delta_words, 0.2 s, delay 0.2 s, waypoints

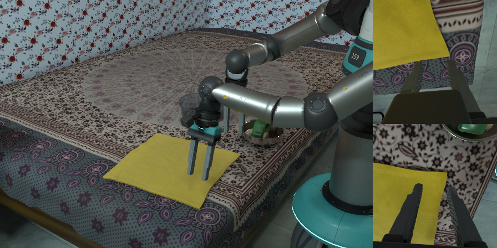R 153 598 1184, 1 100 0, 89 -1 -45, 37. L 32 604 939, -15 97 -21, 80 0 -60, 36. Camera 689, 0 44 90, 100 0 0

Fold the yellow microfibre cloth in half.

R left 5 down 4 near 5 tipaway 0 open 2 L right 0 tipaway 0
